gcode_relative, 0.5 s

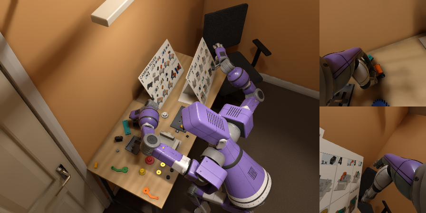R 447 -599 239, 42 -49 -77, 50 -58 64, 96, tips 15 -12 123, 21 106 124, 4 106 125, -13 107 122. L 663 41 26, 1 1 -100, -85 -52 -1, 4, tips 17 -33 106, 18 -60 108, 7 -45 63, -10 -43 56. Base. Camera -19 699 1495, 34 -47 -82, -82 -57 -2

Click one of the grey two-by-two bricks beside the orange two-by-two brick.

T2 G91 G1 X-1.0 Y0.7 Z-2.5 A0.3 B-0.1 C2.4 S0.0
